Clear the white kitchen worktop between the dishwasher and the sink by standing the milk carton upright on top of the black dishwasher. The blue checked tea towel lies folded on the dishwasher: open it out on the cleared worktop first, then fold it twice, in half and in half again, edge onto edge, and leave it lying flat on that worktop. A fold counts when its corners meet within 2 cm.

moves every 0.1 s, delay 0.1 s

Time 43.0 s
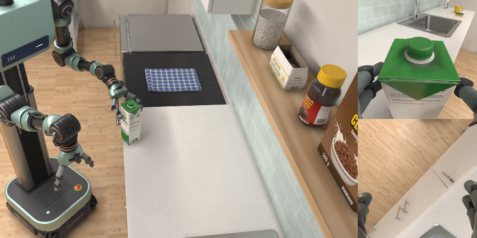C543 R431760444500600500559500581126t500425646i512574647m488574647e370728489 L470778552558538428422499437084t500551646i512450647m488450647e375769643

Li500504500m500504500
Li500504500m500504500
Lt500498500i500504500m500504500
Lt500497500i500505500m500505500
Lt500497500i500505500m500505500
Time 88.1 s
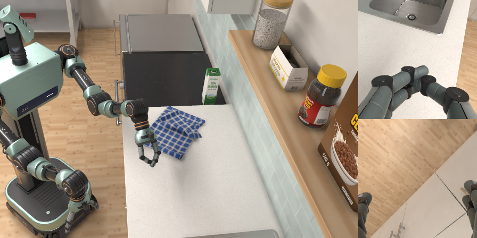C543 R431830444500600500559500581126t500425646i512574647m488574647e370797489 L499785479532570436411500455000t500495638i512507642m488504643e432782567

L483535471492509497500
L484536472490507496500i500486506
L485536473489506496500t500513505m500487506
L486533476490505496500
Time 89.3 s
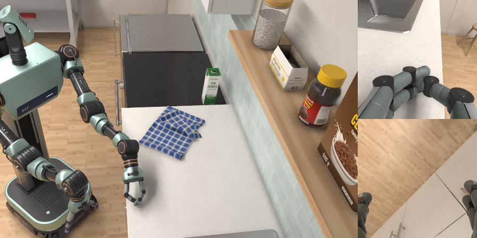C543 R431830444500600500559500581126t500425646i512574647m488574647e370797489 L487815455524550417404500472000t500498637i512509641m488507641e422794566

Lt500511504i500486507
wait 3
L499499503
hold
hold
L499498502
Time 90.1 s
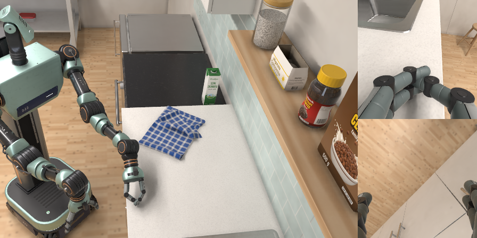C543 R431830444500600500559500581126t500425646i512574647m488574647e370797489 L487815455524550417404500472000t500499637i512509641m488507641e422794566

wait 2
Lt500513504i500483507m500484507
Lt500520505i500476508m500477508
Lt500529506i500469508m500471508
Lt500531506i500464508m500465508
hold
Lt500529507
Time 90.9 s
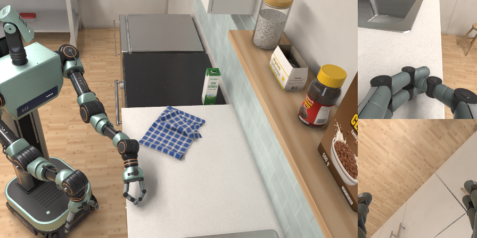C543 R431830444500600500559500581126t500425646i512574647m488574647e370797489 L487815455524550417404500472000t500502635i512508638m488507638e422794566

Lt500512503i500484503
Lt500502501i500496500m500496500
Lt500498501i500500499m500500499
Lt500497501
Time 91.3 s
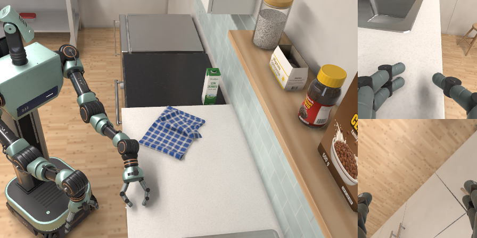C543 R431830444500600500559500581126t500425646i512574647m488574647e370797489 L487815455524550417404500472039t500530643i512474649m488474648e422794566

Lt500497501i500501499m500501499
Lt500498501
Lt500498501m500501500
Li500501500m500501500
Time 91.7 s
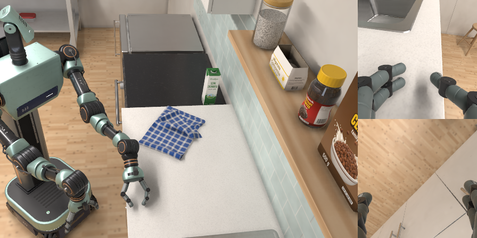C543 R431830444500600500559500581126t500425646i512574647m488574647e370797489 L487815455524550417404500472033t500526644i512476647m488475647e422794566

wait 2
L499496501t500497501i500503500m500504500
L500491500i500504499m500504499
L502484498t500496500i500505499m500505499
L503477495t500498500i500502499m500502499
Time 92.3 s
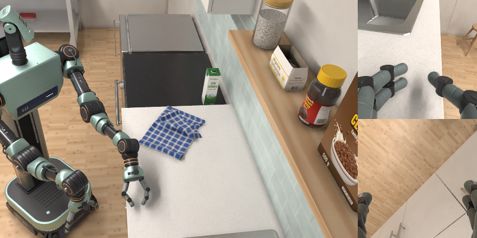C543 R431830444500600500559500581126t500425646i512574647m488574647e370797489 L487813455524550417404500472027t500523645i512479647m488479647e423793566

L503476495t500493498i500506498m500506498
L501482497t500497500i500501500m500502500
L501488499t500493498i500505499m500505499
L500494501t500501501i500499501m500499501
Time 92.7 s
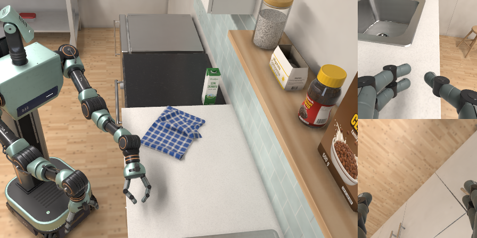C543 R431830444500600500559500581126t500425646i512574647m488574647e370797489 L488804452524550417404500472018t500518645i512483646m488483646e425785564

hold
hold
L503498507500499500500t500510501i500490501m500490501
L509497512501498500500t500505500i500495500m500495500
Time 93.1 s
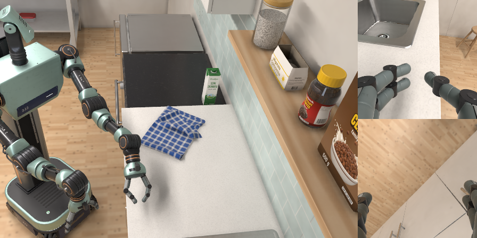C543 R431830444500600500559500581126t500425646i512574647m488574647e370797489 L489804452524550417404500472020t500519645i512482646m488482646e426784563

L518497520503497501500t500511500i500488500m500488500
L525496528504495501500t500513500i500487500m500487500
L532496536506493501500i500488500
L537497542507492502500
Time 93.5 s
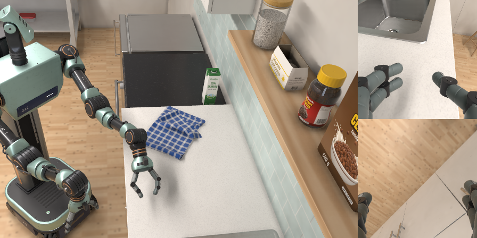C543 R431830444500600500559500581126t500425646i512574647m488574647e370797489 L499803462529555422406500466046t500532646i512469647m488469647e429786566

L537496545507492503500
L537498548508491504500
L534498548508490504500
L532498549508490504500
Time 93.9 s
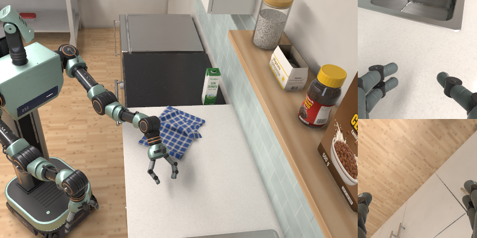C543 R431830444500600500559500581126t500425646i512574647m488574647e370797489 L516802482535565433411500454055t500537646i512464647m488465647e437785573

L530498551508490505500
L529498553508489506500
L526499553508489506500
L523499553508489506500
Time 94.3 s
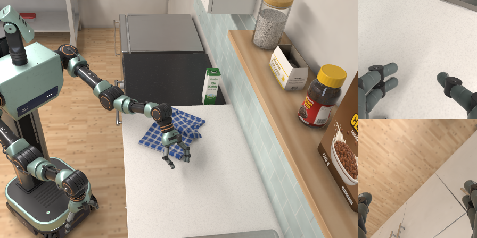C543 R431830444500600500559500581126t500425646i512574647m488574647e370797489 L530802504539575447420500440055t500537646i512464647m488465647e444782580

L521499554508489506500
L519498555508488506500
L517498558507487506500
L514499558507487506500
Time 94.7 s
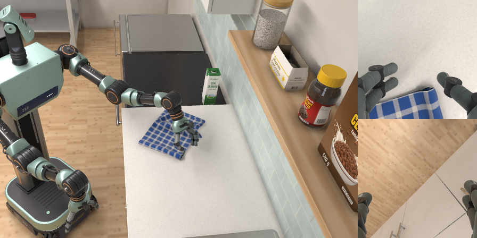C543 R431830444500600500559500581126t500425646i512574647m488574647e370797489 L540803529540584464432501427055t500537646i512464647m488465647e450779588

L512499559507487506500
L510497557507487506500
L507496549506488505500
L504496540504490504500
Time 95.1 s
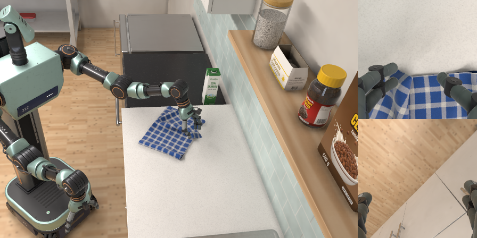C543 R431830445500600500559500581126t500425646i512574647m488574647e370797489 L546802554538590480447503415055t500537646i512464647m488465647e455777597

L502497529503493502500
L501498519502496501500
L500498509501498501500
hold
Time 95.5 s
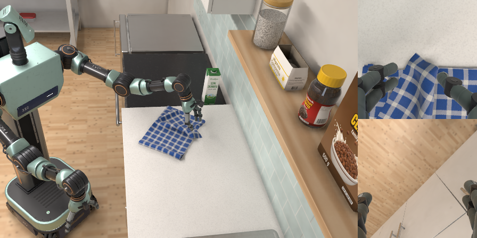C543 R431830445500600500559500581126t500425646i512574647m488574647e370797489 L548802566536592487455505411055t500537646i512464647m488465647e457777601

hold
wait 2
L498499500
L497499499
hold
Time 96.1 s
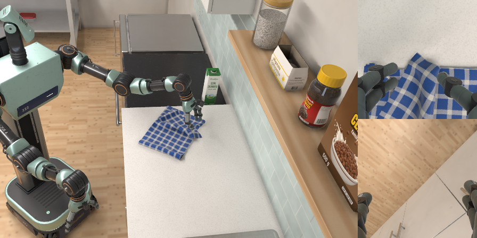C543 R431830445500600500559500581126t500425646i512574647m488574647e370797489 L548802566536592487456505410055t500537646i512464647m488465647e457776601

hold
hold
L498502500t500501500i500499500m500498500
L499505499t500502500i500498500m500497500
L499510499
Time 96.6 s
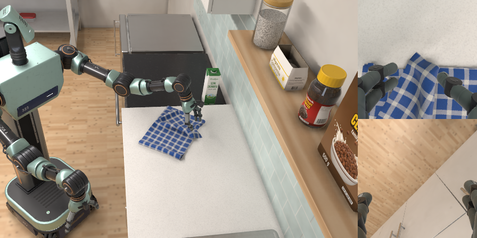C543 R431830445500600500559500581126t500425646i512574647m488574647e370797489 L548803565536592487456505410056t500537646i512464647m488464647e457777601

L499514498
L500518498
L500519498
L500517498
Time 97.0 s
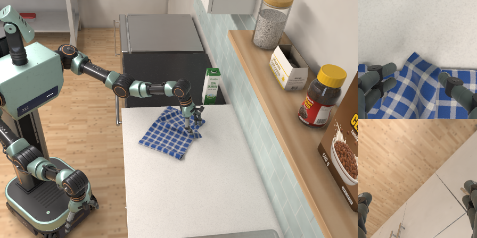C543 R431830444500600500559500581126t500425646i512574647m488574647e370797489 L548810565536592487456505410059t500539646i512463647m488462647e457779601

L499515498
L498511499
L498507500
L498503500
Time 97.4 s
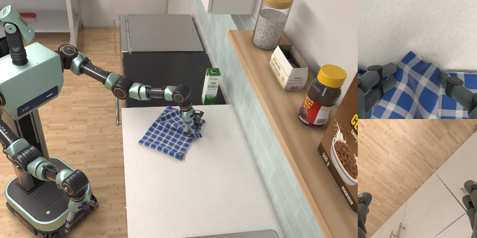C543 R431830444500600500559500581126t500425646i512574647m488574647e370797489 L549816564536592487456505410059t500539646i512463647m488462647e456781601

L498501500t500496500i500504500m500504500
Lt500495500i500505500m500505500
Lt500495500i500505500
L498499501501500500500t500495500i500505500m500505500
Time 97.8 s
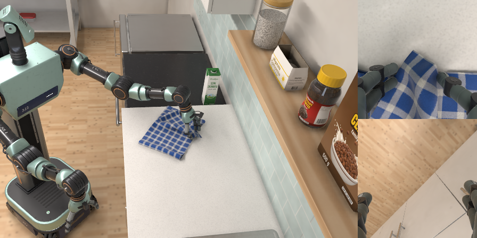C543 R431830445500600500559500581126t500425646i512574647m488574647e370797489 L549817564536592487456505410053t500535646i512466647m488464647e456782601

Lt500495500i500505500m500505500
Lt500495500i500505500m500505500
L498499500501500499500t500495500i500505500m500505500
Lt500494500i500505500m500506500
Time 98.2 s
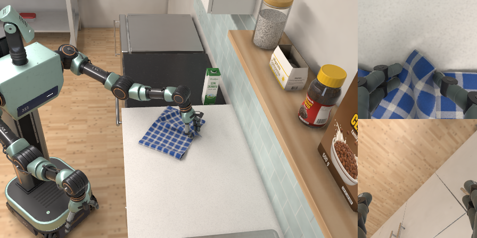C543 R431830444500600500559500581126t500425646i512574647m488574647e370797489 L549817564536592488456506411043t500530646i512471647m488468647e456782601

Lt500494500i500505500m500506500
L498499501501500499500t500494500i500505500m500506500
Lt500494500i500505500m500506500
L498500500501500500500t500494500i500505500m500506500
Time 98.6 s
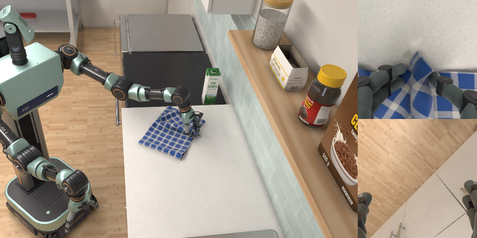C543 R431830444500600500559500581126t500425646i512574647m488574647e370797489 L548817564537592490456508411031t500523646i512477647m488474647e455783601

L499500500501500500500t500494500i500505500m500506500
L499499500502500499500t500494500i500505500m500506500
L498499500502500499500t500494500i500505500m500507500
L498499500502500499500t500494500i500505500m500507500
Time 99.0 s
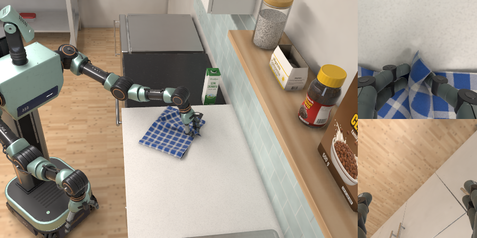C543 R431830445500600500559500581126t500425646i512574647m488574647e370797489 L548817564538592492456511411019t500517646i512483647m488479647e455782600

L498499500502500498500t500494499i500505500m500507499
L498500500502500498500t500494499i500505500m500508499
L498500500502500499500t500494500i500505500m500507499
Lt500495500i500505500m500506500
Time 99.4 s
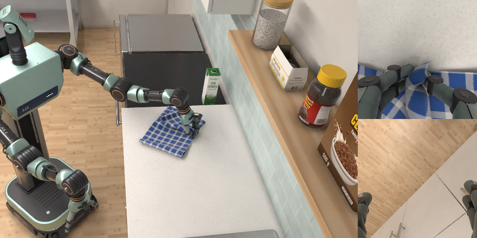C543 R431830444500600500559500581126t500425646i512574647m488574647e370797489 L548817564540591495456514411007t500510646i512488647m488485647e454783599

Lt500495500i500506500m500506500
Lt500494499i500506499m500507499
Lt500493499i500506499m500508499
L498499500501500500500t500498499i500507499m500504499
L498498500i500505499
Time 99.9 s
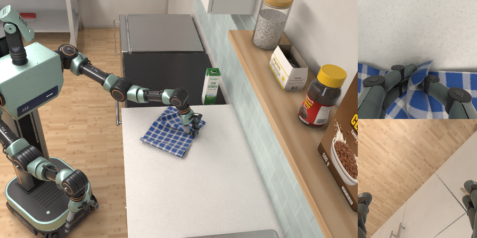C543 R431830445500600500559500581126t500425646i512574647m488574647e370797489 L548817564540591496456515412000t500507647i512491648m488489648e454783599

Lt500485492i500512494m500513494
L499498501t500473484i500520489m500522489
Lt500465477i500527484m500528485
Lm500526486
hold
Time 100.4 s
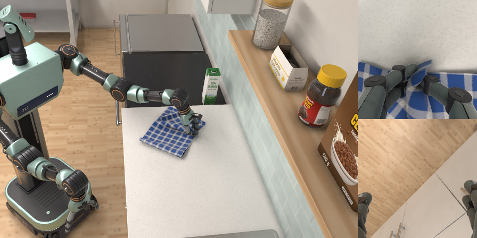C543 R431830444500600500559500581126t500425646i512574647m488574647e370797489 L548817563540592496456516412000t500506646i512493647m488492647e454782598

hold
L498495500i500527485
L497490499
L496483497
L496478495
